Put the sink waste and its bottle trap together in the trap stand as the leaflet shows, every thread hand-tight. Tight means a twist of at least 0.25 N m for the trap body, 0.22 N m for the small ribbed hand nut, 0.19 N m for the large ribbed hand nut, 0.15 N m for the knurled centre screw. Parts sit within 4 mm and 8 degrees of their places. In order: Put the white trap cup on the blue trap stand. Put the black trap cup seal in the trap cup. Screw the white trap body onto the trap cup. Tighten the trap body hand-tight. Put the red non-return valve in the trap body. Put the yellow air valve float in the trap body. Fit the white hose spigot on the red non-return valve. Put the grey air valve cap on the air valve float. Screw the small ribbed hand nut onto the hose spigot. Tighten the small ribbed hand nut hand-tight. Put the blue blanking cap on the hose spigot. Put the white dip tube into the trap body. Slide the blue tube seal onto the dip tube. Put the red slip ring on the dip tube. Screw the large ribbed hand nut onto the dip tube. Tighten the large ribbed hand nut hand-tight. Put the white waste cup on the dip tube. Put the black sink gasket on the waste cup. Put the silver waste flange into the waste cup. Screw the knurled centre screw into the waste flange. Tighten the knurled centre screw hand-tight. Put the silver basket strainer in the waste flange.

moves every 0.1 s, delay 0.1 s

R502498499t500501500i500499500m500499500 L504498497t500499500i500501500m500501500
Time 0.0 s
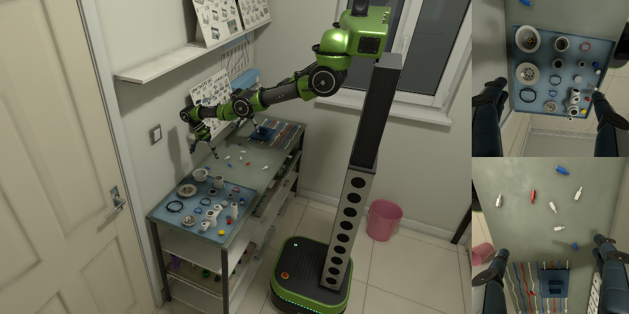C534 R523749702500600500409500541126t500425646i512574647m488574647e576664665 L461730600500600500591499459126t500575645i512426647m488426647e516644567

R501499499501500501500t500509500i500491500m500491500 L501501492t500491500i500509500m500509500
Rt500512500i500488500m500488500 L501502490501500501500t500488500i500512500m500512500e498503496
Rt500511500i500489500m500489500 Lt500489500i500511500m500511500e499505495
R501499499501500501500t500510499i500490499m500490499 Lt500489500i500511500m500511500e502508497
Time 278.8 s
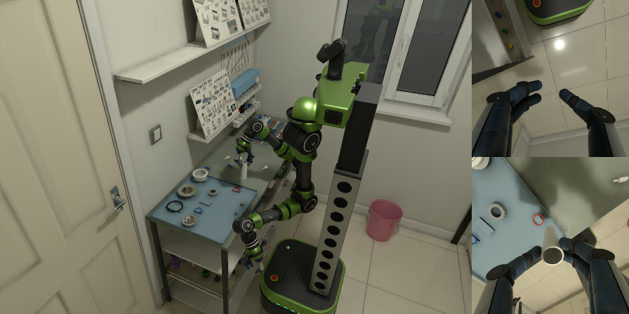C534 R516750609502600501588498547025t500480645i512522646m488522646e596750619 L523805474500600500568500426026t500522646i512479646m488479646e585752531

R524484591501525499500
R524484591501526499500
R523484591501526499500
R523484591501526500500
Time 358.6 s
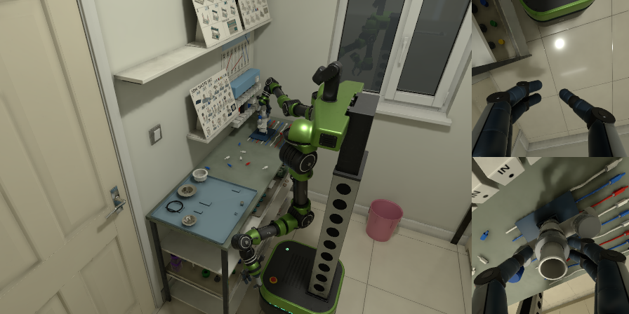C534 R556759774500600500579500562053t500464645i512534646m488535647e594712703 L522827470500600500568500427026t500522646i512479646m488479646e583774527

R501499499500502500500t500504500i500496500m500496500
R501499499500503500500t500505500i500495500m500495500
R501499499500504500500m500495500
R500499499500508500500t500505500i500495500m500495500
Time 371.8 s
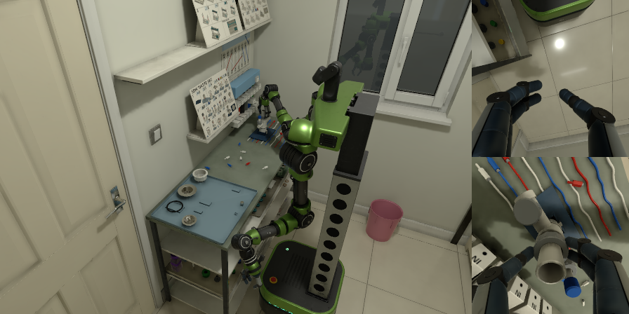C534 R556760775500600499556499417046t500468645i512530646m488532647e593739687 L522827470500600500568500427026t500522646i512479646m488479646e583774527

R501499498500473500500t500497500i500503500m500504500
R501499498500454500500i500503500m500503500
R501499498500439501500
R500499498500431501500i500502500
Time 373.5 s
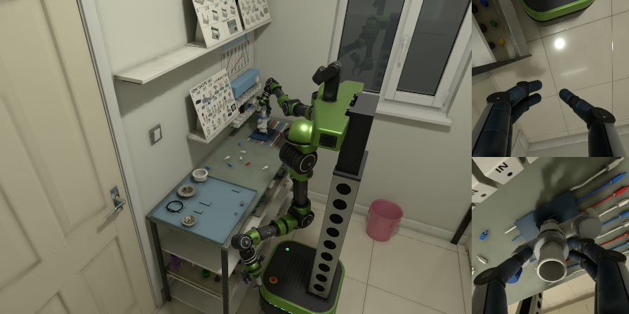C534 R556760775500600499578501562054t500464645i512535646m488535647e594711703 L522827470500600500568500427026t500522646i512479646m488479646e583774527

R501499498500504500500t500505500i500495500m500495500
R501499498500508500500t500505500i500494500m500495500
R500499499500526499500t500503499i500497499m500498499
R500499499500546499500t500508498i500494498m500493498
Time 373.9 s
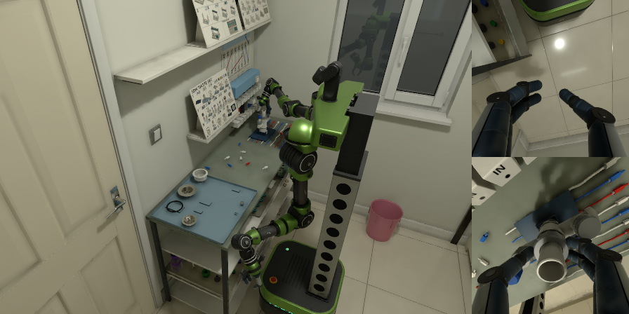C534 R556760775500600500581500559046t500468646i512531647m488532647e594713702 L522827470500600500568500427026t500522646i512479646m488479646e583774527

R500499499500562500500t500514496i500490497m500489497
R501499499501570501500t500516495i500488497m500488497
R501499499501573501500t500516496m500488498
R500499499501573501500
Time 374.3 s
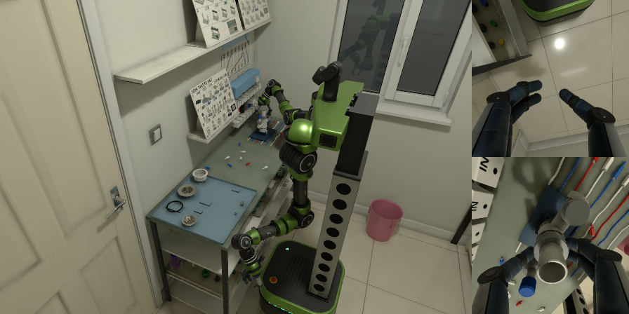C534 R556760775501600500600499506044t500470645i512530646m488531646e596727696 L522827470500600500568500427026t500522646i512479646m488479646e583774527

R499498499501573501500
R499498499501570501500m500487497
R500498499501552501500
hold
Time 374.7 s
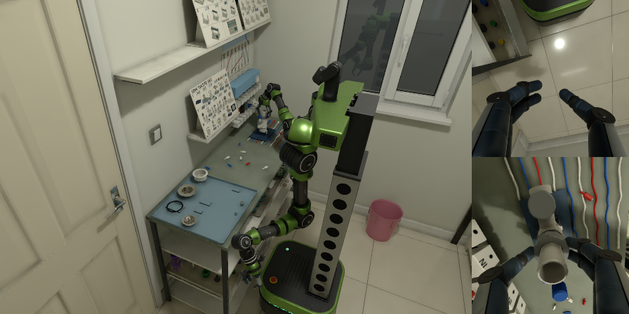C534 R557761775501600499575499433043t500470645i512530646m488531647e594738688 L522827470500600500568500427026t500522646i512479646m488479646e583774527

R500498499501513500500
hold
hold
hold
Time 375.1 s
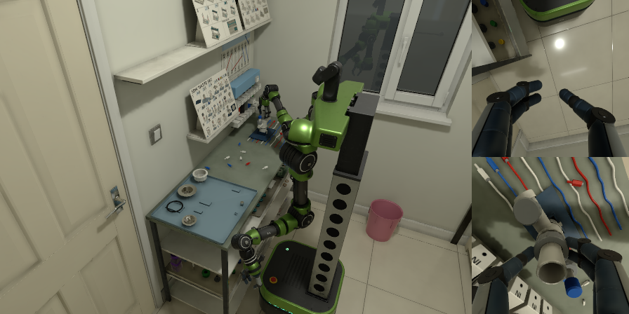C534 R557761775500600499555499416043t500470645i512530646m488531646e593739687 L522827470500600500568500427026t500522646i512479646m488479646e583774527

R500498499501498500500t500511497i500491498m500490498
R500498499501497500500t500504499i500497499m500497499
R501498499500495500500t500499500i500501500m500501500
R501498498500490500500t500498500i500502500m500502500
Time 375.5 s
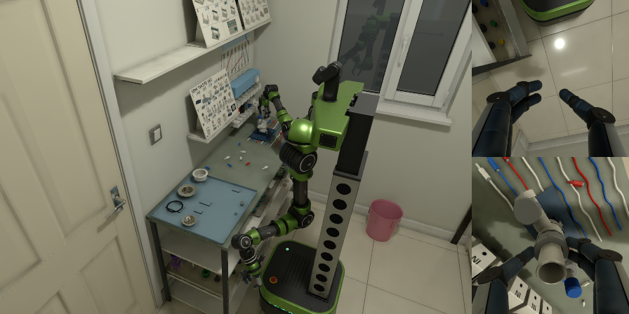C534 R556761775500600500556500417045t500469645i512531646m488531646e593740686 L522827470500600500568500427026t500522646i512479646m488479646e583774527

R501498498500473500500t500497500i500503500m500503500
R500499498500454500500t500497500i500503500m500503500
R500499498500439500500m500502500
R500499498500431501500
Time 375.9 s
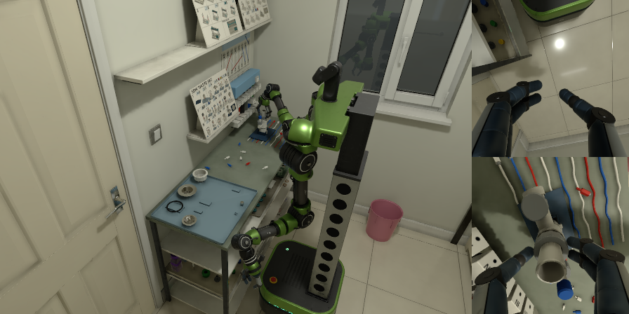C534 R556760775501600499574499432050t500466645i512533646m488534646e594738688 L522827470500600500568500427026t500522646i512479646m488479646e583774527

R500498499500428501500t500499500
R500498499500427502500
R500498498500427502500
R499497497499431502500t500499500
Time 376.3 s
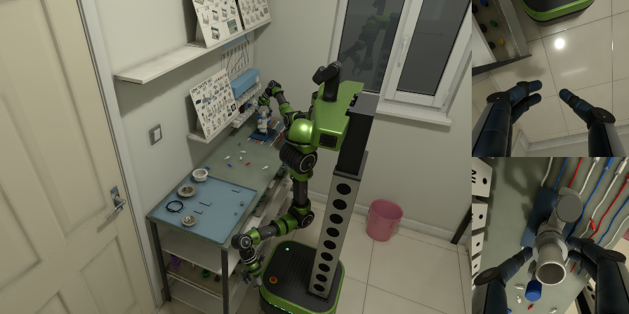C534 R557761775502600500599498511053t500465645i512534646m488535646e596728695 L522827470500600500568500427026t500522646i512479646m488479646e583774527

R499497497499449502500
hold
R500497497500487501500t500499501
hold
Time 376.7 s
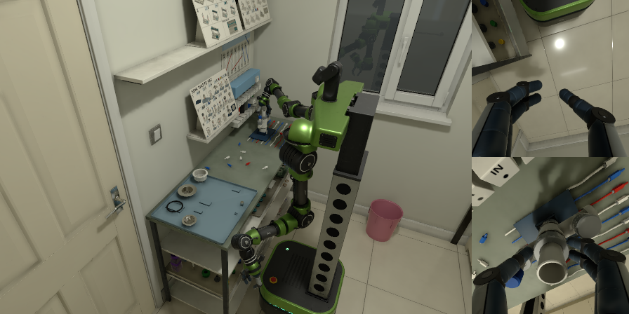C534 R556761775500600500580500560053t500464645i512534646m488535646e594713702 L521827470500600500568500427026t500522646i512479646m488479646e583774527

hold
hold
R501499499500502500500t500504500i500496500m500496500
R501499499500503500500t500505500i500495500m500495500
R501499499500504500500t500505500
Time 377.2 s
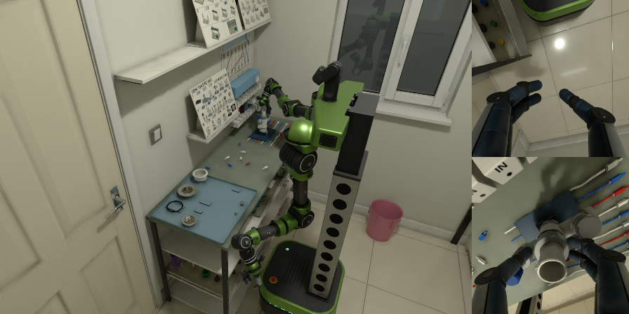C534 R556760775500600500579500562053t500464646i512534646m488534646e594712702 L522827470500600500568500427026t500522646i512479646m488479646e583774527

R501499499500508500500t500505500i500495500m500495500
R500499499500526500500t500503499i500498500m500498500
R500499499500546500500t500509498i500494499m500494499
R500499499500562500500t500515496i500490498m500489498
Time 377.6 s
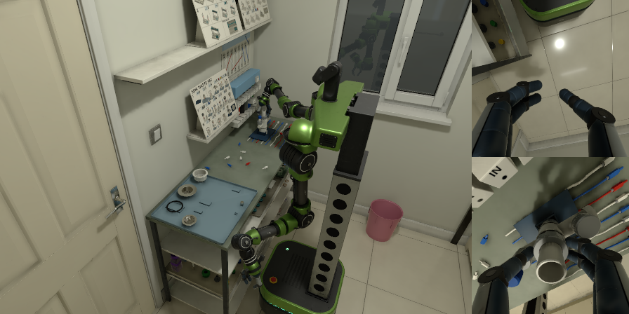C534 R556760775500600500585500553046t500468646i512530647m488531647e594715701 L522827470500600500568500427026t500522646i512479646m488479646e583774527

R500499499500570500500t500515496i500489497m500488497
R500499499501573501500t500516496i500488497m500486497
R500499499501573501500
R500499499501573501500
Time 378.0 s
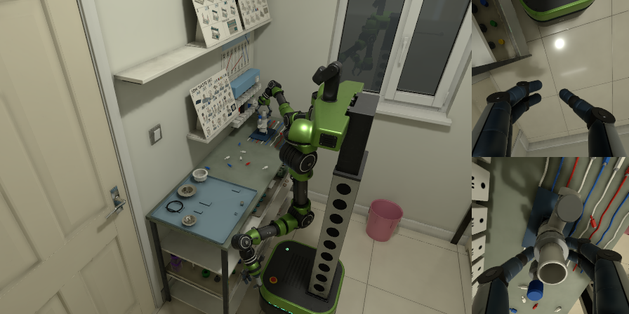C534 R557761775502600499599498486043t500470645i512529646m488531646e596731694 L522827470500600500568500427026t500522646i512479646m488479646e583774527

R500499499501570501500
R500498499502552501500
R499498499
R500498499501513500500
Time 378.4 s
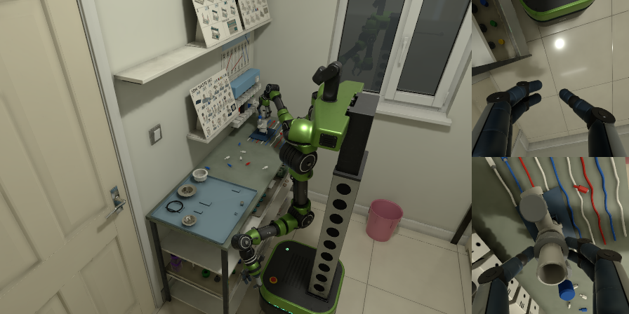C534 R557761775500600499564499423043t500470645i512529646m488531646e594739687 L521827470500600500568500427026t500522646i512479646m488479646e583774527

hold
R500498499
hold
Rt500511497i500491498m500490498
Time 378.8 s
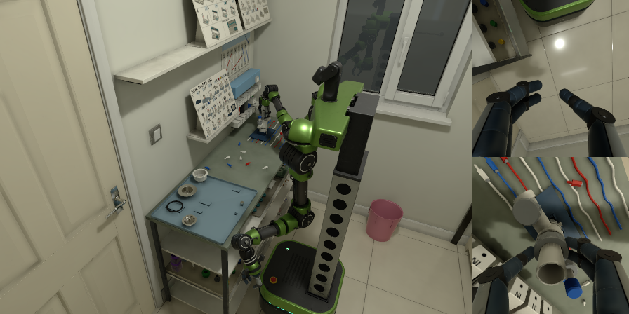C534 R557761775500600499554499416043t500470645i512529646m488531646e593739686 L522827470500600500568500427026t500522646i512479646m488479646e583774527

R500498499501499500500t500504499i500497499m500496499
R500498499501497500500t500499500i500501500m500501500
R500498499500495500500t500498500i500502500m500502500
R500499499500490500500t500497500i500503500m500503500
R500499498500473500500t500497500i500503500m500503500
